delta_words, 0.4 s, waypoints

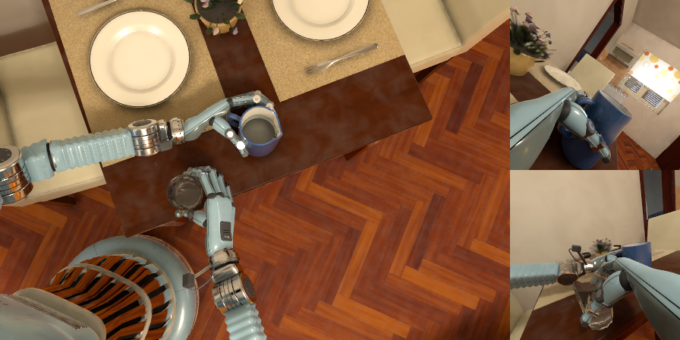R -147 1088 82, -75 61 26, 24 -12 96, 68, tips 17 45 129, 25 131 128, 6 129 128, -11 126 122, -28 129 106. L 6 1085 221, 78 23 -58, -61 5 -79, 89, tips 16 -37 129, 24 -143 128, 6 -144 128, -12 -142 122, -28 -142 106. Camera 1148, 0 99 12, 100 0 0

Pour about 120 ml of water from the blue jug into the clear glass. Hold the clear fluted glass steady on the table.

R right 0 tipaway 0 close 15t501510500i499485500m500492500r500500500l500500500 L down 3 tipaway 0 close 15t501484502i500515502m500508501r500504500
